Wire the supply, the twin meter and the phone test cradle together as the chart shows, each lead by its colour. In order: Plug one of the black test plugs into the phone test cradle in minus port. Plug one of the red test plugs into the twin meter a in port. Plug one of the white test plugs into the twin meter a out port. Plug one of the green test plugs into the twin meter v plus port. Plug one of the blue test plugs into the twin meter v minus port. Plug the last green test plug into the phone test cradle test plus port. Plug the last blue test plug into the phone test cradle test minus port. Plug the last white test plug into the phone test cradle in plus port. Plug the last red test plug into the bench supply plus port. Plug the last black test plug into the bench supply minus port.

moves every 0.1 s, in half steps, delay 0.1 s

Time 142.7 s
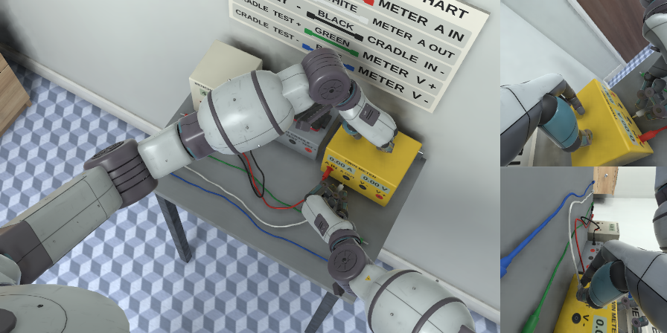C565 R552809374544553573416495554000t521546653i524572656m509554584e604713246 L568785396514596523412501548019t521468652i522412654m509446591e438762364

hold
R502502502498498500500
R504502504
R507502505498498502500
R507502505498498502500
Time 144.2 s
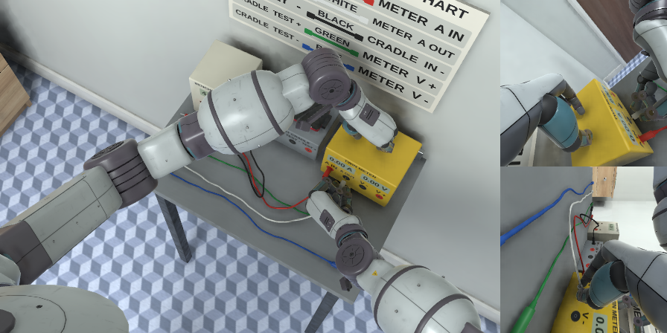C565 R554809376542554573415495552000t521546653i524572656m509554584e604712246 L568785396514596523412501548019t521468652i522412654m509446591e438761364

hold
R505504506
R505504508t501505498i500494498m500500501
Rt501506498
R500502502t501507498i501493498m500500499
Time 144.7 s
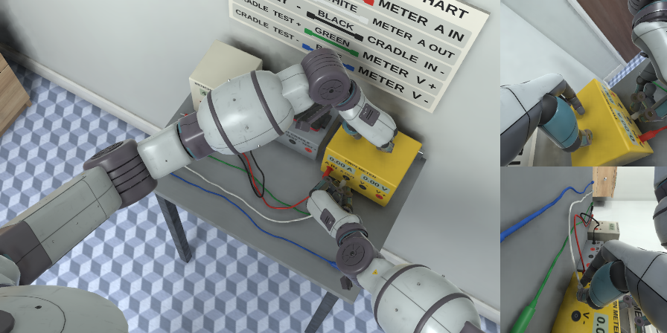C565 R554809377542554573415495552000t521546653i524572656m509554585e604712247 L568785396514596523412501548019t521468652i522412654m509446591e438761364

Rm500501497
hold
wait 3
Rt500503499i500497499
Rt500501500i500499500
Rt500499500i500501500
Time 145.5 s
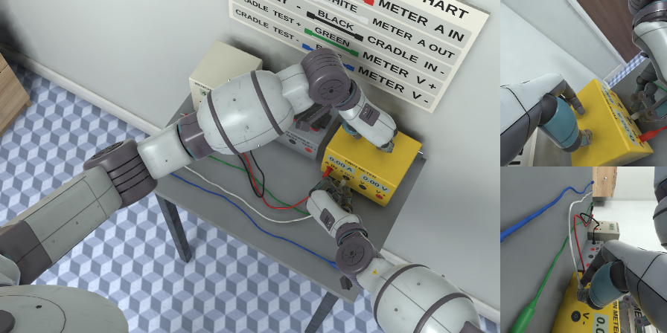C565 R554809377542554573415495552000t521546653i524572656m509555582e604712247 L568785396514596523412501548019t521468652i522412654m509446591e438761364

hold
Rt500499500i500501500
Rt500499500i500501500
Rt500496500i499504500
Rt500497500m500500501
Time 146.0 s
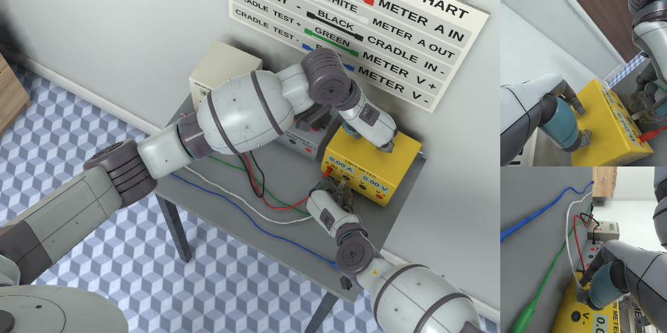C565 R554809377542554573415495552002t521543653i524575656m509555582e604712247 L568785396514596523412501548019t521468652i522412654m509446591e438761364

Ri500502499m500499504
Rt500499500m500498505
R502504504m500499505
R502508504m500499504
R502510504500502500500i500499500m500500503
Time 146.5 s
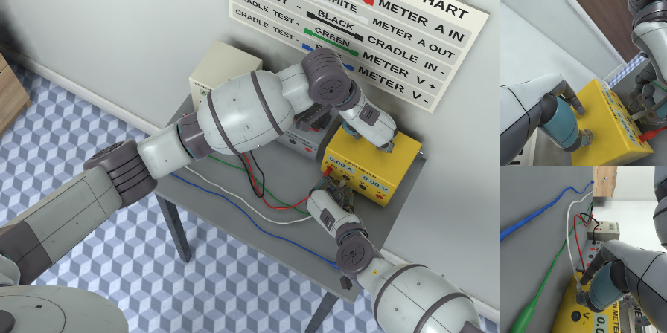C565 R554809377542554573415495552004t521541653i524577655m509553589e604712247 L568785396514596523412501548019t521468652i522412654m509446591e438761364

R500510504502502498500m500500503
hold
R502504504m499501502
hold
Rt500503500i500497500m500501501
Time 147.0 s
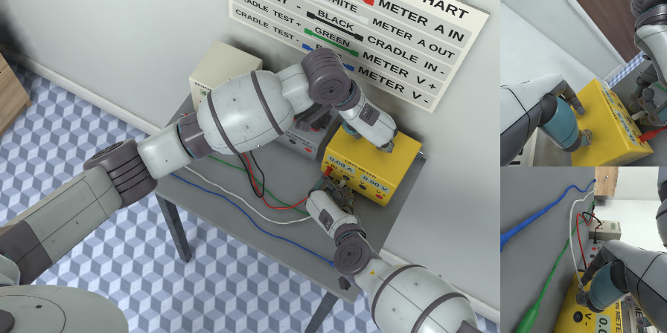C565 R554810377543553573415495553004t521541653i524576655m508554592e603713247 L568785396514596523412501548019t521468652i522412654m509446591e438761364

Rt500504500i500496500m500500501
Rt500504500i500495500
Rt500504500i500499500
Rt501503499i501496499
Rt502510496i502489496m500500497
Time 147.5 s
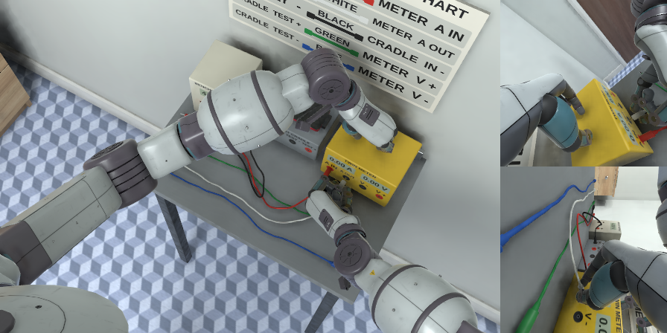C565 R554810377543553573415495553000t521544653i524573655m508554593e603713247 L568785396514596523412501548019t521468652i522412654m509446591e438761364

Rt502516494i503482493m500499496
Rt502517494i503482493m500500496
Rm500500496
Rm500500496
Rm500500496
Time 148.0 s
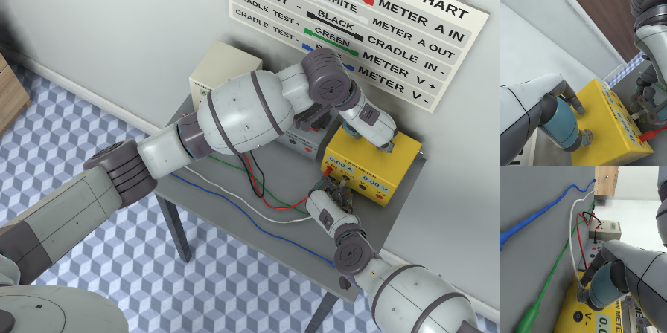C565 R554810377543553573415495553000t521545652i524571654m508554587e603713247 L568785396514596523412501548019t521468652i522412654m509446591e438761364

Rm500500496
hold
Rm500500496
hold
R503504506
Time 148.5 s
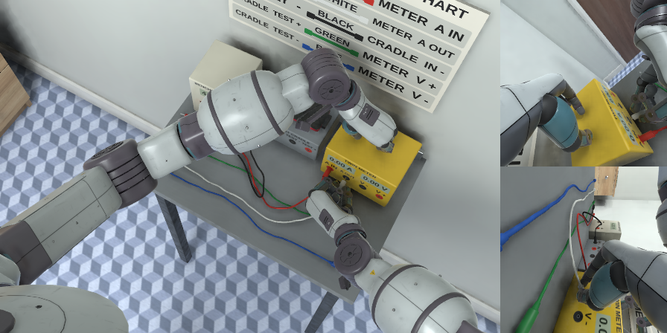C565 R554810377543553573415495553000t521545652i524571654m508554581e603713247 L568785396514596523412501548019t521468652i522412654m509446591e438761364

Rm500501498
R505502508
R507502507
R507502507
R507502509
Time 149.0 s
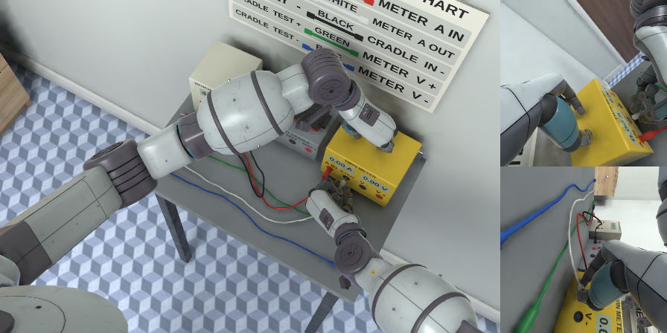C565 R554811377543553573415495553000t521545652i524571654m508555579e603713247 L568785396514596523412501548019t521468652i522412654m509446591e438761364

R509502511
R509502511
R509502513
hold
R512502515500502500500
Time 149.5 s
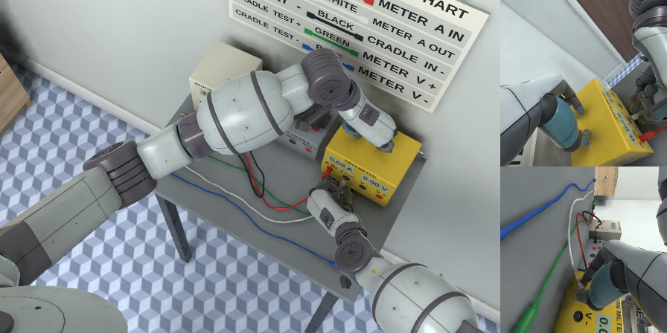C565 R554810378543553573415495553000t522545652i525571654m508555579e603713248 L568785396514596523412501548019t521468652i522412654m509446591e438761364

hold
R512502517
hold
R512504517
R514504517
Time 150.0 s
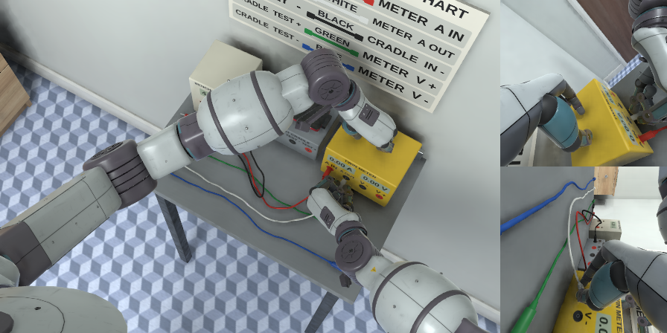C565 R555810378543554573415495553000t522545652i525571654m508555579e603713248 L568785396514596523412501548019t521468652i522412654m509446591e438762364

R514502519 L498526504
R514502521
R502504504500500500500
L498528504
hold
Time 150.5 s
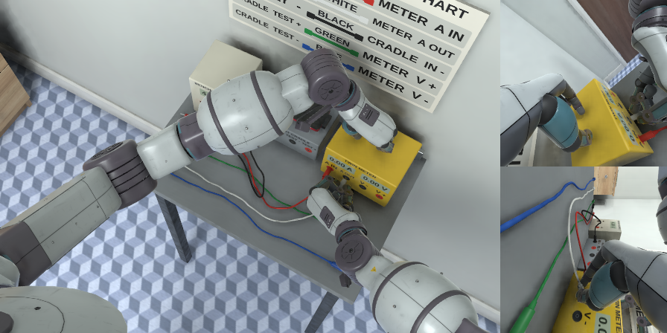C565 R555810378543554573415495553000t522545652i525570654m508555579e603713248 L568785396514596523412501548019t521468652i522412654m509446591e438761364

R505504506
hold
hold
R505504506498500502500
R505502506494502505500
R505500506492502505500 L498526504
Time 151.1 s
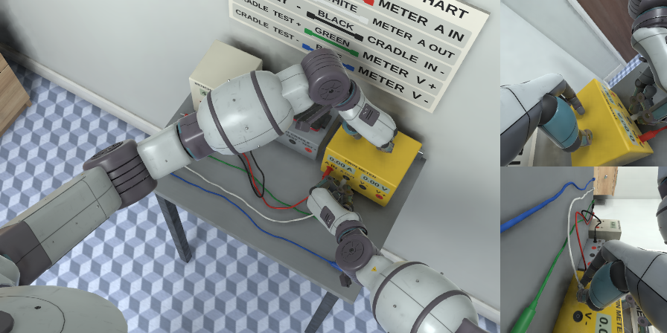C565 R555810378542555572416495554000t521545652i525571654m508555579e603712248 L568785396514596523412501548019t521468652i522412654m509446591e438761364

R505498506490502505500
R505500506491502507500
R505500506490502505500
R504500504494500503500
hold
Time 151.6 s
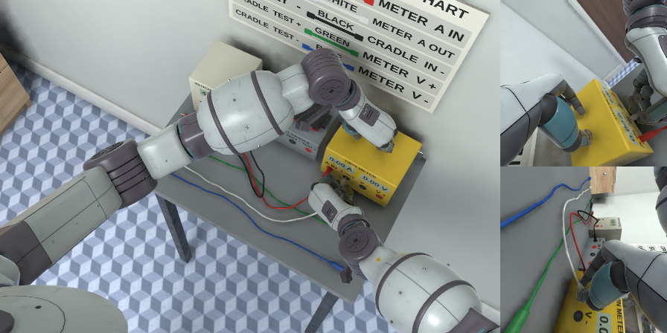C565 R555809378541562567417495555000t521545652i525571654m508555579e604707251 L568785396514596523412501548019t521468652i522412654m509446591e438761364

hold
R502504504t503511497i502489497m500501499
Rt503510497i502490497
R505504506t503512497i502488496
Rt502514496i501486495
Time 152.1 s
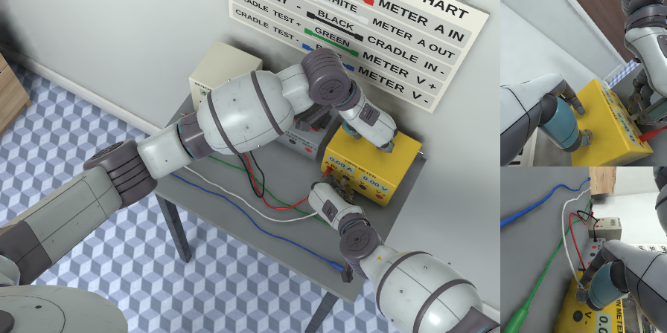C565 R555809379540562567416495555000t522545653i525571655m508556578e604707251 L568785396514596523412501548019t521468652i522412654m509446591e438761364

R505504508t502516495i502484494
R507504507t503517494i503483494
R507504509
R509502509t502517494
R509504509
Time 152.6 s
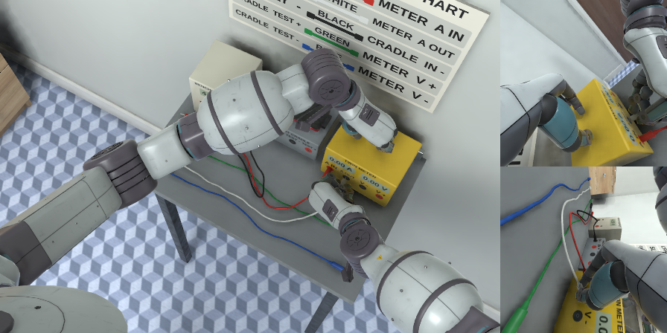C565 R555809379540562567416495555000t523546653i525571655m508556578e604707251 L568785396514596523412501548019t521468652i522412654m509446591e438761364

R509504511
R509504511
R509504513
R509504513
R512504515
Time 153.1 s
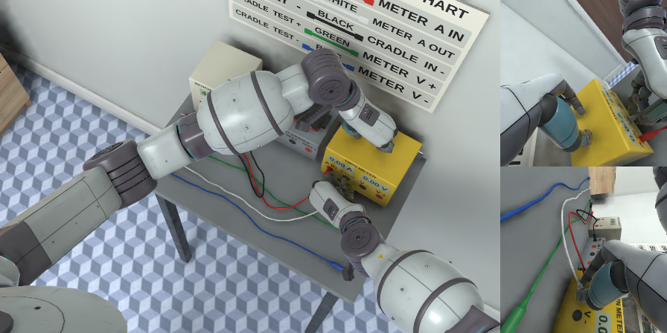C565 R555809379540562567416495555000t523546653i525571655m508556578e603707251 L568785396514596523412501548019t521468652i522412654m509446591e438761364

hold
R512504515
R509506513
R511506513
hold
R512504515
